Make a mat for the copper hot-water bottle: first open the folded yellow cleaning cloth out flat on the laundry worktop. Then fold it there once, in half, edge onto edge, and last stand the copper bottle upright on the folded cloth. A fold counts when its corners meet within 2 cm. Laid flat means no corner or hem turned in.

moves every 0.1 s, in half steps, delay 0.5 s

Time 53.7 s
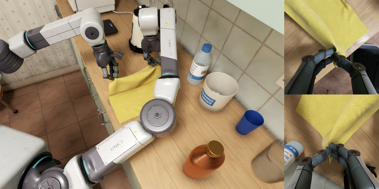C551 R517645417515598509406512532000t500491646i512502647m488503648e513613321 L470645394517598498469504405000t500509646i512497647m488496647e370614385

R481520535498500508500 L480522533500500509500
R485514522499500506500 L484516524501500507500
R489506510 L489508510
R495500502502500501500
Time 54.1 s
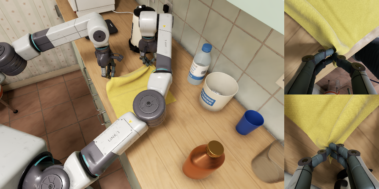C551 R512655429505600506405502532000t500491646i512502647m488503648e506618333 L464655406505600500469501405000t500509646i512497647m488496647e372617385

L496496498
hold
hold
hold
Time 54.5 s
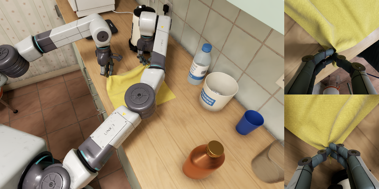C551 R509659435499600504405498531000t500491646i512502647m488503648e501620340 L462659412499600500468500405000t500509646i512497647m488496647e373619385

R496506505499500502500 L492506503
R494516508498500504500 L488516506503500499500
R493526510498500504500 L487526509
R494526508 L489526508503500499500
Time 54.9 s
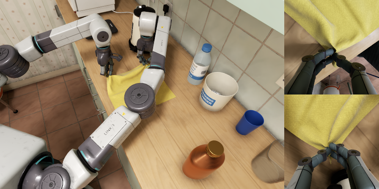C551 R509659435500600505405498531000t500491646i512502647m488503648e501620340 L462659412500600500468500405000t500509646i512497647m488496647e373619385

R495524502 L492524503
R496520498 L495522497
R497514496 L495516497
R496508498 L496508498
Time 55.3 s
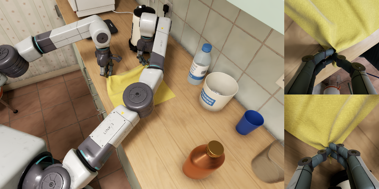C551 R509663437497600504405496531000t500491646i512502647m488503648e499622342 L460663413500600501468501405000t500509646i512497647m488496647e371621387

L496502500
hold
hold
Rt500508496i500495497m500494496 Lt500492496i500506497m500505497
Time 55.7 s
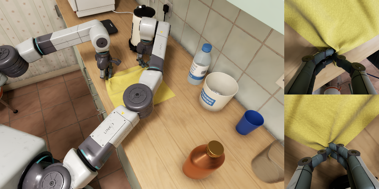C551 R508667438497600504405496532000t500491646i512502647m488503648e500624342 L460667414500600502468502405000t500509646i512497647m488496647e369622389

R498502499t500499498i500505499m500504498 L494502499t500501499i500496499m500495499
R499502502t500488499i500517499m500516499 L491502500t500512500i500485500m500485500
R500502504t500484500i500521500m500518500 L488502501t500515500i500482500m500482500
R500500504t500483502i500520501m500517501 L489500499t500517501i500482500m500483500
R501500503t500486502i500511501m500509501 L490500497t500514501i500486500m500487500
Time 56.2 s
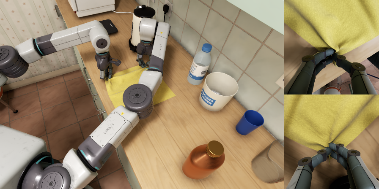C551 R508668438497600505405496532000t500491646i512502647m488503648e500624342 L460668414500600502468502405000t500508645i512497647m488496647e369623389

R504500502t500489501i500504500m500504500 L490500497t500510501m500491500
R503500504t500491502i500499500 L489500499t500507502i500499501m500499501
R503502504i500499500 L491500500t500500501i500502500
R501502503t500500501i500498499m500497499 L491500500t500494499i500505499m500505499
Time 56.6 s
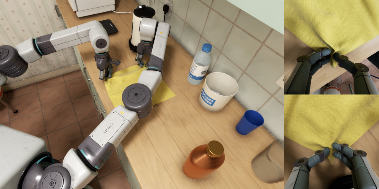C551 R509668439497600504405496531013t500485644i512514646m488514646e499625343 L459668414500600502469502405012t500515644i512486646m488486646e368623390

Rt500506499i500496499m500494499 L492502498t500491498i500507498m500507498
R499500497t500501500i500501500m500499500 L494500499t500492498
Rt500503500i500498500m500499500 Lt500494499i500505499m500505499
Rt500500501i500502501m500504501
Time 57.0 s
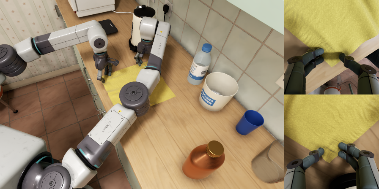C551 R509668441497600504405496531034t500472645i512524647m488523647e496625346 L457668414500600502469502405035t500527645i512474647m488474646e366623391

Lt500499501i500501501m500502501
Rt500500501 Lt500501501m500500501
Rm500501500 Lt500502501
L496498498t500503501i500499500m500499500
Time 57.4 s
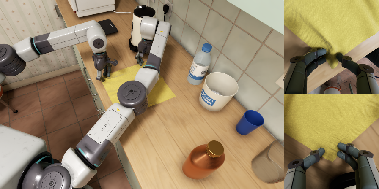C551 R510668441498600504405496532028t500475645i512521646m488520646e495625346 L456668414500600502468502405022t500519643i512480645m488480645e365623391

L495500497t500507502i500495501m500495501
L493500497t500511502i500491501m500491501
L493500497t500512502i500490501m500491501
L494500495t500511501m500492500
Lt500510501m500495500
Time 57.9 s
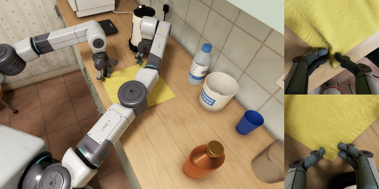C551 R510668441498600504405496531030t500476646i512523647m488523647e495624346 L456668414500600502468502405018t500517644i512482646m488482646e365623391

Lt500509501m500498500
Rt500499500 Lt500508501
R497496496 L496496498t500507501
R497486496 L496486498t500506501
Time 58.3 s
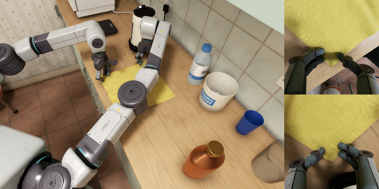C551 R510668441498600504405496531030t500476646i512523647m488523647e495624346 L456668414500600502469502405035t500525645i512473647m488473646e364623392

R499468493t500498501 L499468493
R501444485t500499500 L502446486501500498500t500497500i500502500m500501500
R502444481 L501446483t500491498i500505499m500504499
R500470487 L498470490t500495500i500499500m500501500
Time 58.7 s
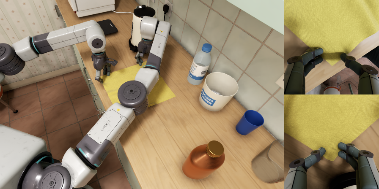C551 R510668441498600504405496531029t500477645i512523647m488523647e495624346 L456668414500600502469502405042t500531645i512472647m488471646e364623392

Li500498500m500499500
hold
hold
L497496496
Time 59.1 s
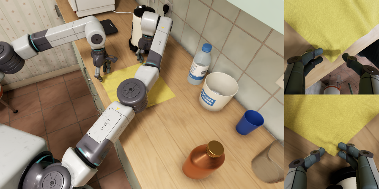C551 R511660440497600504405496531031t500475646i512523647m488523647e494622346 L456661412501600502469502405044t500533646i512472647m488472646e365620391

R497494492 L498494495500498500500t500497499i500503500m500502500
R500492487500508500500 L501492489500492496500t500495499i500505500m500504500
R506490478499516502500 L504488482501486494500t500496500
R510486469497524501500 L508482473501476489500t500500501i500500501m500499500
